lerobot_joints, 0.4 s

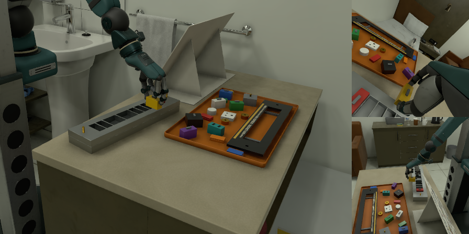R joints 90 21 120 1 13, 79 -527 89, 13 -2 -99, -18 -98 0, 25, tips 16 19 125, 16 73 125, 6 45 63. Torso joints 559. Base. Camera -727 -1008 475, 81 41 -43, 48 -88 6
{"j1.pos": 90.4, "j2.pos": 20.9, "j3.pos": 120.1, "j4.pos": 1.2, "j5.pos": 12.8, "grip.pos": 26, "thumb_x.pos": 15.7, "thumb_y.pos": 18.7, "thumb_z.pos": 124.5, "index_x.pos": 16.0, "index_y.pos": 72.7, "index_z.pos": 125.4, "middle_x.pos": 6.4, "middle_y.pos": 45.2, "middle_z.pos": 63.1, "t1.pos": 558.9, "forward.pos": 0.0, "left.pos": 0.0, "turn_left.pos": 0.0}

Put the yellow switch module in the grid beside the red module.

{"j1.pos": 87.3, "j2.pos": 18.1, "j3.pos": 126.5, "j4.pos": -2.3, "j5.pos": 14.4, "grip.pos": 11, "thumb_x.pos": 17.8, "thumb_y.pos": 39.7, "thumb_z.pos": 120.3, "index_x.pos": 18.0, "index_y.pos": 51.7, "index_z.pos": 120.2, "middle_x.pos": 6.4, "middle_y.pos": 45.3, "middle_z.pos": 63.1, "t1.pos": 558.9, "forward.pos": 0.1, "left.pos": 0.0, "turn_left.pos": 0.0}
